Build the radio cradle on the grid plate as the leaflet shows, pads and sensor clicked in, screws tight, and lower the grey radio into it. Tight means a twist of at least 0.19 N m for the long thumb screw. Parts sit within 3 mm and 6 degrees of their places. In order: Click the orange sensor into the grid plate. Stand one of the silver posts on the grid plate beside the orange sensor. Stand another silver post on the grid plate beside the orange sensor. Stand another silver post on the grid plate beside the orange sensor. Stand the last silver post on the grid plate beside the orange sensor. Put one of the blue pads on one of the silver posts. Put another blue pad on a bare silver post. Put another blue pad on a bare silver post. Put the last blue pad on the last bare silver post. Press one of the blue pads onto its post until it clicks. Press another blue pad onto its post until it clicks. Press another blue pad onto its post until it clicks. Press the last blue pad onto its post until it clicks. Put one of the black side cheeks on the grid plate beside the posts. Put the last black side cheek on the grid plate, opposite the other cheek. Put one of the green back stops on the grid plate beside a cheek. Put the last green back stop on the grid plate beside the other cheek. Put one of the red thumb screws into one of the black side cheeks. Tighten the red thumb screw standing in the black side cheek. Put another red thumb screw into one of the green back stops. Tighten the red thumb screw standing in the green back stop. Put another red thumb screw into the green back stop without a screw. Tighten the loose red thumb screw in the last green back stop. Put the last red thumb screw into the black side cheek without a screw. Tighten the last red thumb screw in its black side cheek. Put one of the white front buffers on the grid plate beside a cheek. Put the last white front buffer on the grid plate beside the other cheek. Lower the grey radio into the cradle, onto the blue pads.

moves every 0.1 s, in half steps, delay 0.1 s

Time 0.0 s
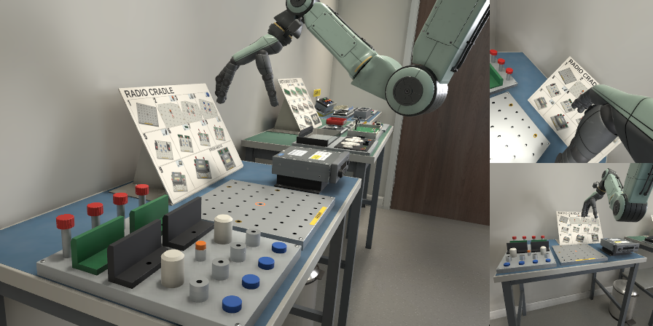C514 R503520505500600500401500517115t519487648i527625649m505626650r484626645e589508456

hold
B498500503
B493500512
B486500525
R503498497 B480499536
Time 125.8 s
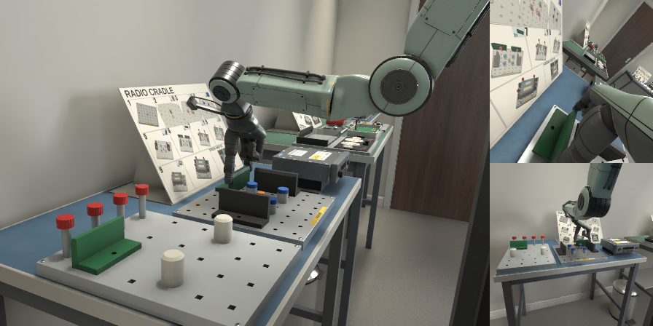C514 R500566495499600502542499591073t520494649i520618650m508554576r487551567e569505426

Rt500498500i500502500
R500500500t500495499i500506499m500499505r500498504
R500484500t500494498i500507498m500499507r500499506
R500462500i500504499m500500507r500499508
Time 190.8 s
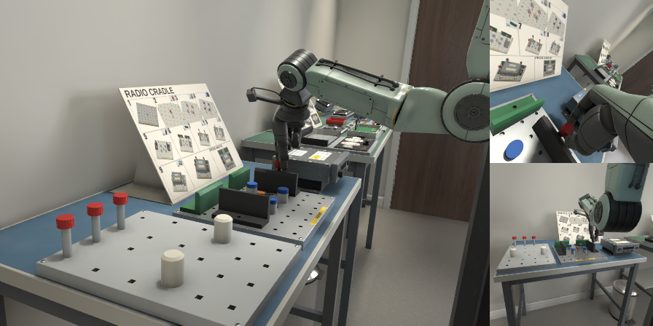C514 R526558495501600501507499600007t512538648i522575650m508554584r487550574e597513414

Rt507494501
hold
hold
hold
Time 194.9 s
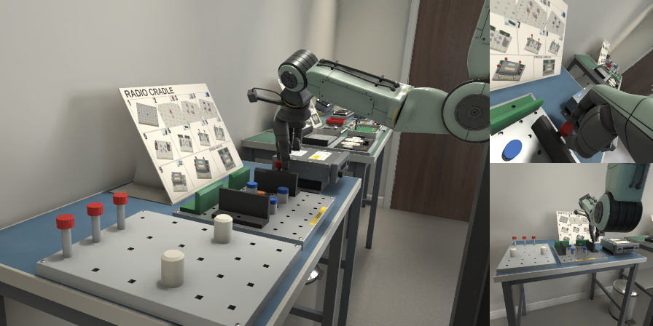C514 R526558495501600501507499600009t514537647i522575649m508555596r487549586e597513414

hold
Ri500501500
hold
Rm500499499r500500499
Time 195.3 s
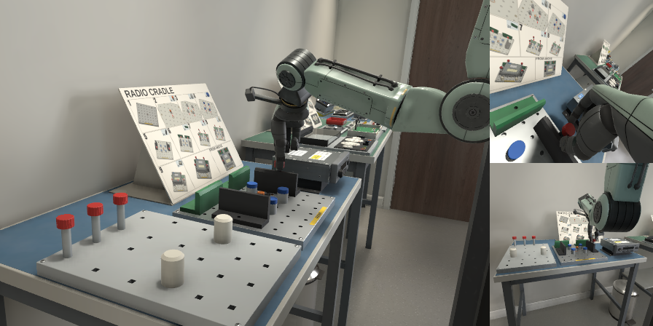C514 R525558495500600501507499600018t519531649i521580650m508555596r487549586e597513414

Ri499501500m500499497r500500495
Rr500500494
R500496500t500499500i499502500m500499497
R500478500t500498500i499502500m500499497
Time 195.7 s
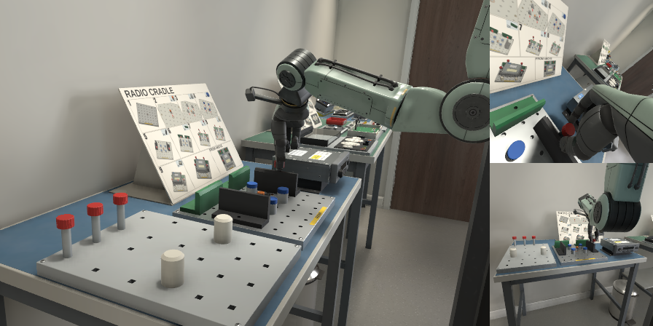C514 R525558495500600501507499600018t519531649i520581650m508554594r487549581e597513414

R497462497500498500500
R480464482500492500500t500499500i500501500m500499498
R457474463500482500500m500499498
R433484443500472500500
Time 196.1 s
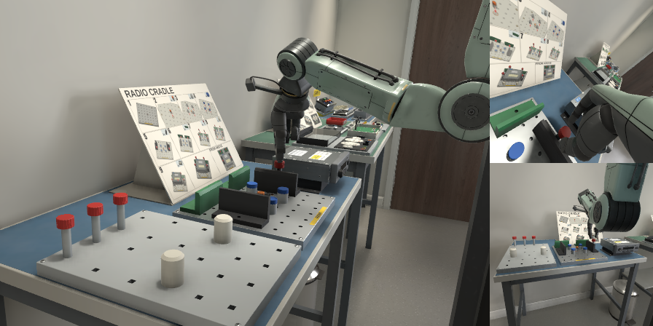C514 R524551494500600501504499600020t519529649i520582650m508553591r487549580e596513414

R415490426498464499500
R406492418498458499500
R401494413497456501500
R399496412497456501500
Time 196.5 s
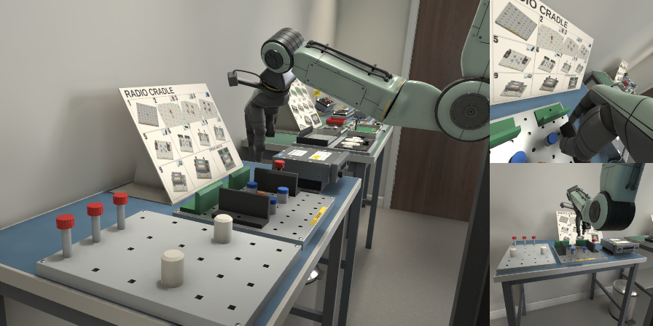C514 R506548478501600502478499598019t519529649i520583650m508553590r487549580e593512414

R397498412497456501500
R399500412497456501500
R397500412497454501500
R397500412498454504500
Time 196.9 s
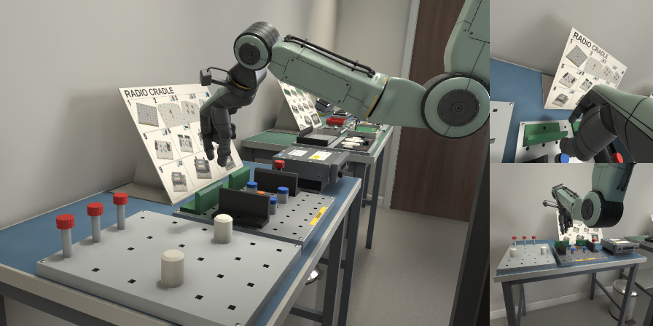C514 R484548459501600501447499585020t519529649i520583650m508553590r487549580e584511413

R399500412497456503500
R401502413497456501500
R404504417497458501500
R415506426497464501500
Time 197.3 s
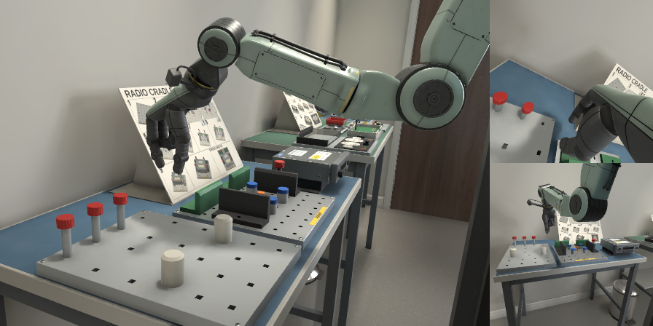C514 R462548439501600501422500563020t519529649i520583650m508553590r487549580e572507412

R431506440498470504500
R455512460498478504500
R475520478499488502500
R491516491
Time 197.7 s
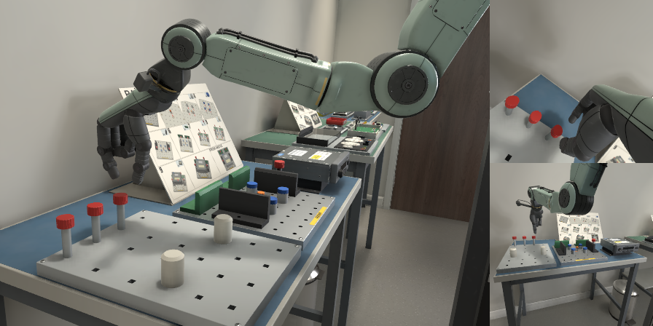C514 R447550426501600501410500543020t519529649i520583650m508553590r487549580e561503411

hold
R499500502
hold
R500502500
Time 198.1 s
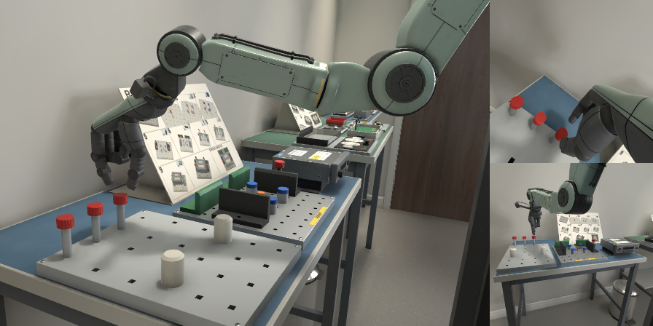C514 R445552425500600500409500541020t519529649i520583650m508553590r487549580e560503411

R500516500
R500532500
R500534500497498501500
R500526500t500502500i500499500
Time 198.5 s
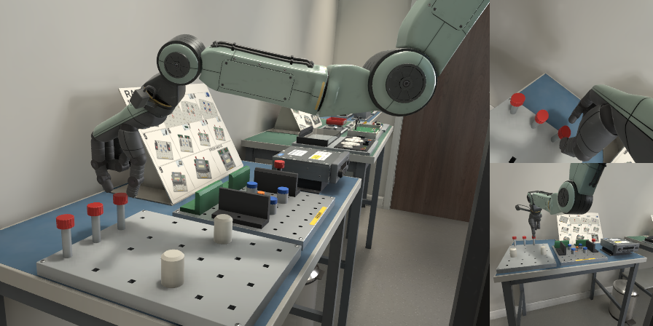C514 R445557425500600500409500541020t519529649i520583650m508553590r487549580e560503411

R502516501500502500500t500506500i500495500
hold
Rt500505500i500495500
R500498500500498500500t500504500i500495500
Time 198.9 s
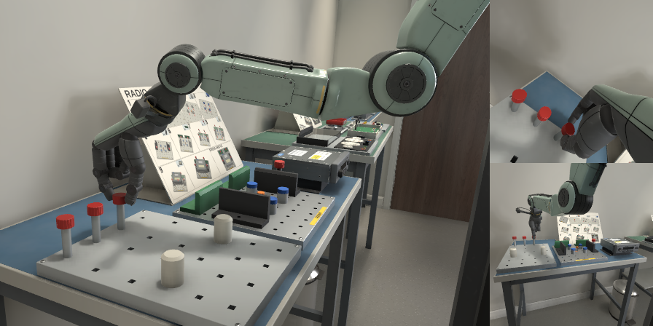C514 R445559425500600500409500542012t519534649i520578650m508553589r487549580e561503411

Rt500500499i500499500
R500500500500502500500t501507498i501493498m500500499r500500499
Rt501514496i502486496m500500496r500500496
Rt502519494i503482494
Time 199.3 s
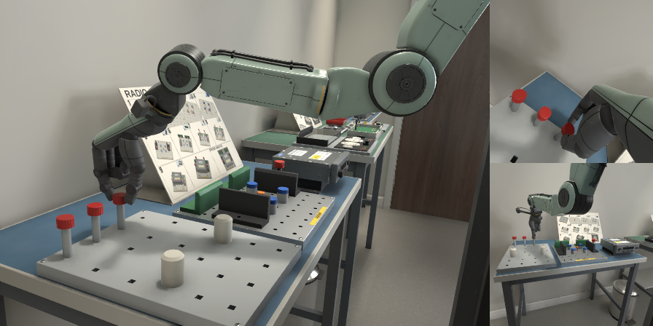C514 R445559425500600500409500542010t520535648i521576650m508553589r487549579e561503411

Rt502518495m500500496r500500496
Rt502519495i503482494m500500496r500500497
R500496500m500500496r500500497
R500478500m500500496r500501497
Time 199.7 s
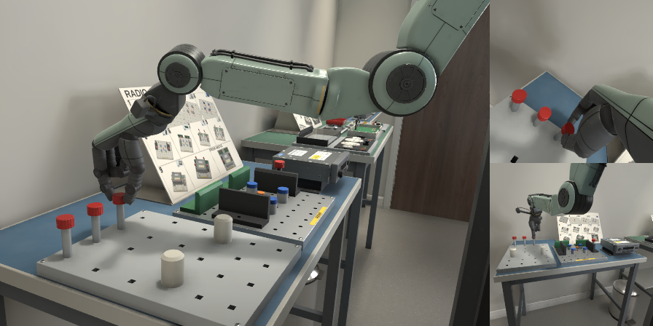C514 R445559425500600500409500542009t520537648i521576650m508553583r487549574e561503411

R503460503500496500500
R516458523500486500500m500500496r500501497
R530466545500476500500
R540476562500466500500m500500497r500501497
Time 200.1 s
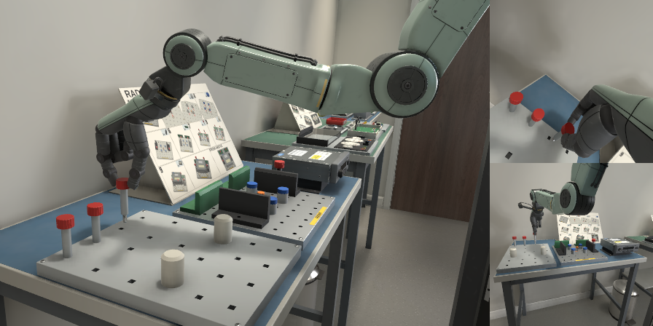C514 R448552428500600500406500535009t520537648i521576650m508553578r487550570e562504412

R547482572500458500500
R551488576498454499500
R550492578498454499500m500501499r500501499
R552496579500456500500
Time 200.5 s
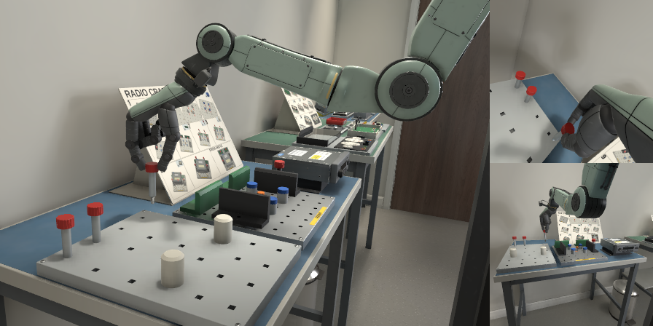C514 R458548444500600500400500504009t520537648i521576650m508553576r487551568e568506419

R553496581500454500500
R556496585498450499500
R558498590498448499500
R560500595499446497500
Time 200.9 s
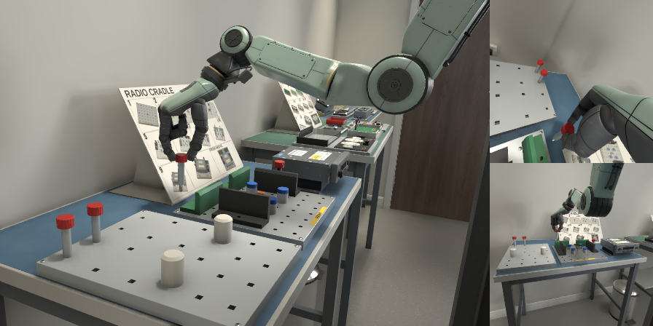C514 R472547464498600500407498463009t520537648i521576650m508554576r487552567e569503433

R565500600499444497500
R566502600501444498500
R565502598501444498500
R558502586499450497500
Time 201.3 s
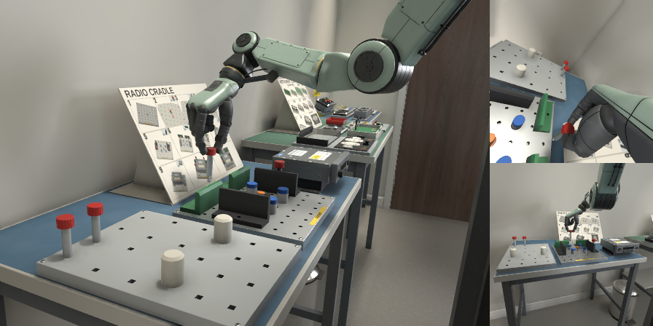C514 R484548483498600500427499431009t520537648i521576650m508554576r487552567e565497446

R547506572499458497500
R532514550500470496500
R520518529502482496500
R510514511501492498500
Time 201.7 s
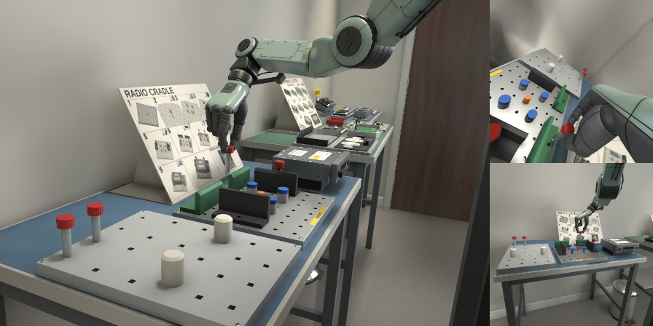C514 R493550497499600498449498414009t520537648i521576650m508554576r487552567e560486461

hold
hold
R500500500
hold
hold
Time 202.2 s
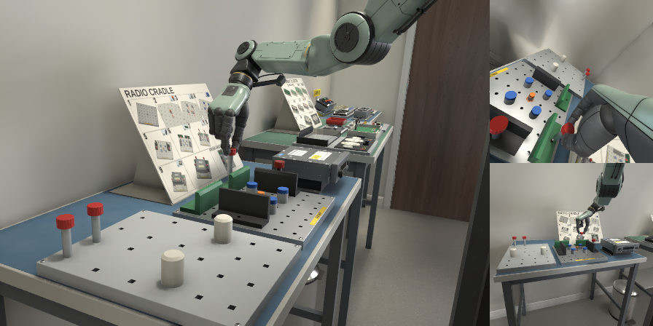C514 R494551498499600499451498413009t520537648i521576650m508554576r487552567e559484463

R501504498
R501508498502500501500
R501510498
R500508500
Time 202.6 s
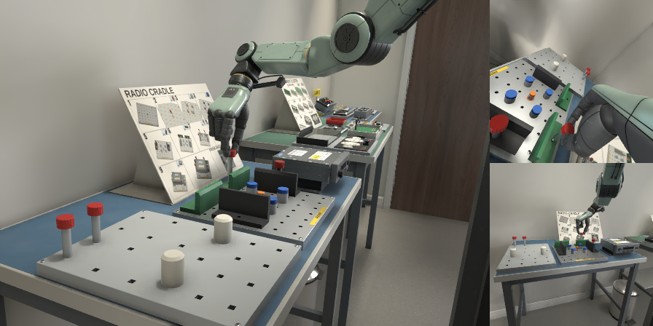C514 R494553498499600499451499413009t520537648i521576650m508554576r487552567e559484463

R500506500
R500506500
R500508500
R500508500
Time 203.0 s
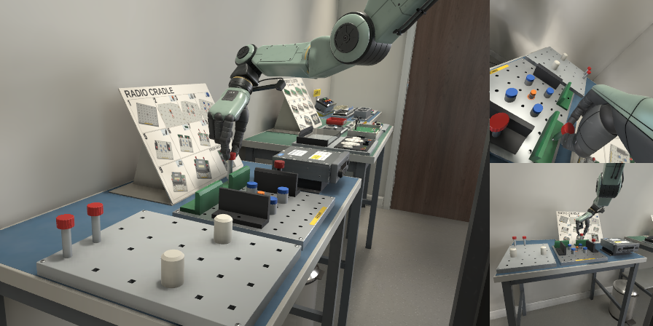C514 R494554498499600499451499413009t520537648i521576650m508554576r487552567e559484463

R500508500
R500510500
hold
R501502498
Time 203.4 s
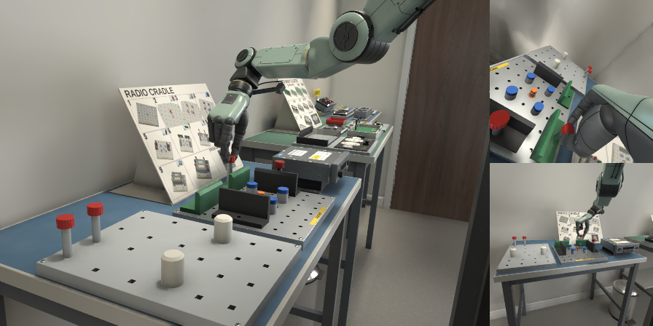C514 R494556498499600499451499413009t519537648i521576650m508554576r487552567e559483463

hold
hold
R500502500500514500500
R500500500500530500500
R500500500500546500500
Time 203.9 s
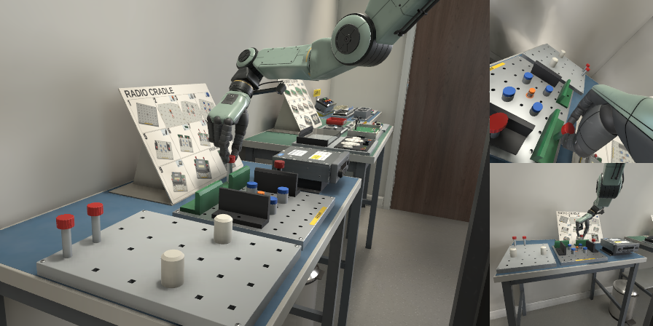C514 R494556499499600500445499417009t519537648i521576650m508554576r487552567e560485463

R500502500500558500500
R500502500499562502500
R500502500501564503500
R500502500502566501500
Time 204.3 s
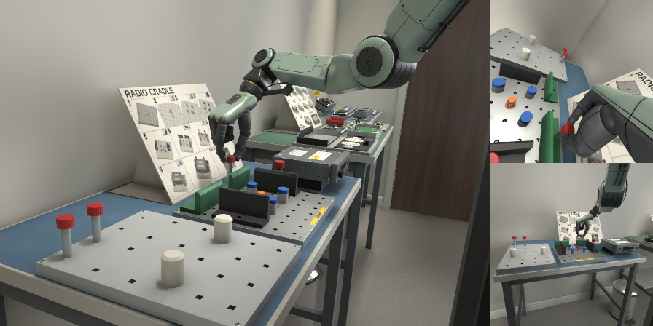C514 R494556499499600499415499447009t519537648i521576650m508554576r487552567e569495454

R500502500500566500500
R500502500500564500500
R500500500502564501500
R500500500502564501500
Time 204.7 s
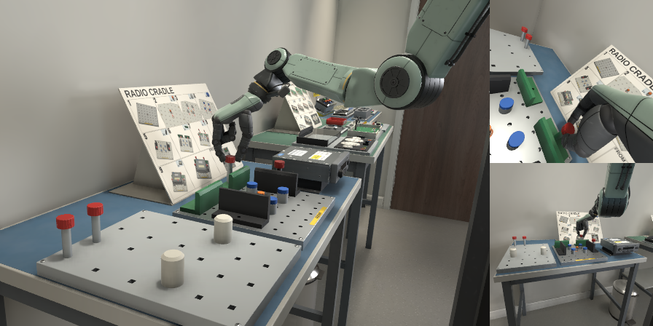C514 R494556499500600500400500500009t519537648i521576650m508554576r487552567e580505438

R498502499502564501500
R498502499502562501500
R500500500502560501500
R499500502502560501500
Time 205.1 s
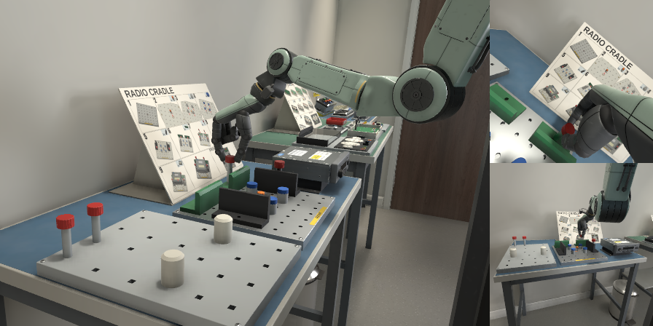C514 R494556499500600500409500540009t518537648i521575650m508554576r487552567e583508431

R497500501502560501500
R498500499502558501500
R500500500500558500500
R499500502501560498500
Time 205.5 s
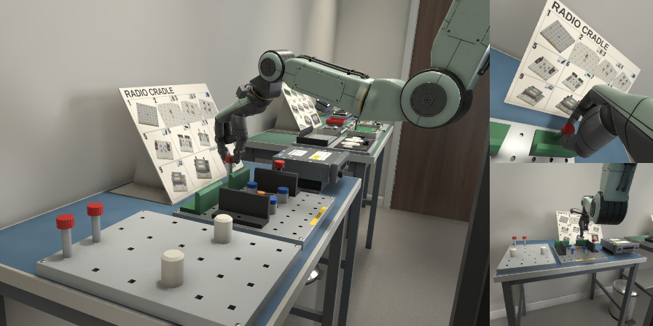C514 R494556498499600500435499576009t518537648i521575650m508554576r487552567e584510425

R497500501501560498500
R498500499503560499500
R500500500503562499500t505519494
R499500502500560500500
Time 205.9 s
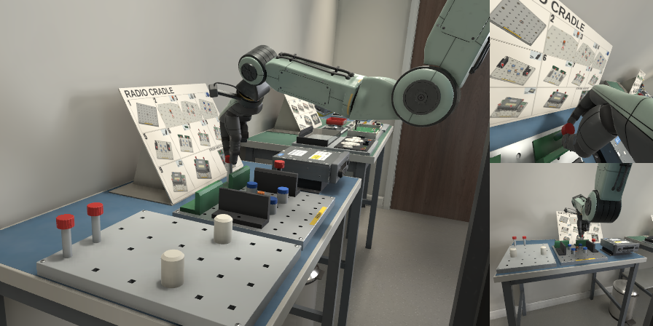C514 R494556498500600501482499598009t518536648i521575650m508554576r487552567e577508425

R497500501500548500500
R497500501501532498500
hold
hold
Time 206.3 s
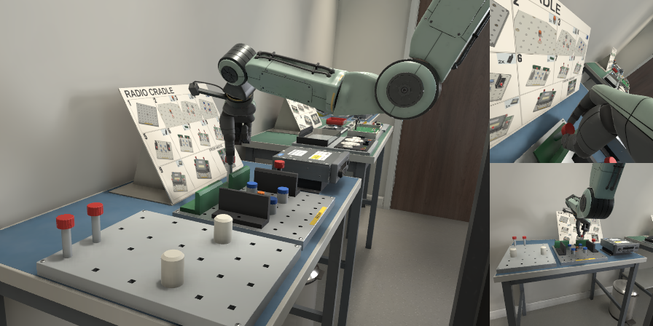C514 R494556498500600501507499600009t518536648i521575650m508554576r487552567e572506426

Rt502516496i502485496
Rt501504499i501496499m500500502r500500502
Rt500495500i501505500m500500503r500499503
Rt497496500i504504500m500500504r500499503
Rt491500500i509501500r500499502
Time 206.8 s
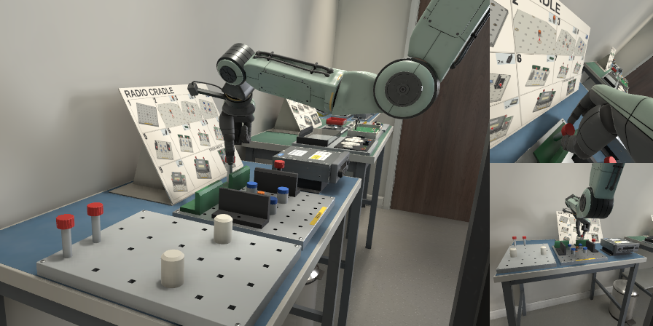C514 R494556499500600501507499600014t518533648i522578650m508554578r487551570e571506426

Rt485505500i513495500m500500502r500500502
Rt486509500i513492500m500500502r500500502
Rt493509500i507491500
Rt503511499i498489498m500500502r500500501
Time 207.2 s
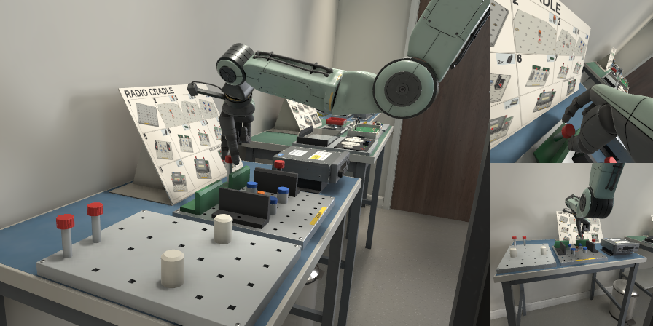C514 R494556499500600501507499600006t501538649i537573650m508554581r487551572e571506426

Rt511514499i493486496r500500501
Rt512514498i492486495
Rt513508500i494491497
Rt514508499i495491496m500500501r500500501
